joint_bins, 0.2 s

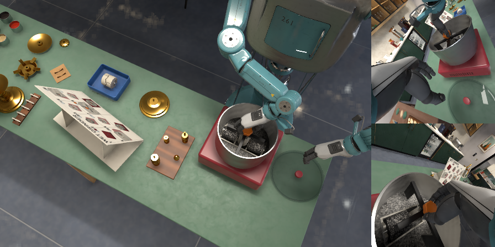R joints 71 -6 -89 67 41 -109 129, 481 -3 254, 0 0 -100, 51 -86 0, 31, tips 14 23 124, 21 68 125, 4 70 125. L joints 42 55 -43 100 78 -61 -24, 475 258 283, 0 0 -100, -60 80 0, 56, tips 15 -11 124, 21 -82 125, 4 -82 125. Torso joints 437. Base. Camera 987 14 1360, -35 -20 -92, -47 88 -2

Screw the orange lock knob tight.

128 128 128 127 128 128 128 84 125 97 139 129 148 135 128 139 131 128 128 128 128 128 128 128 147 128 128 128 128 128 128 128 128 128 128 128 128 128
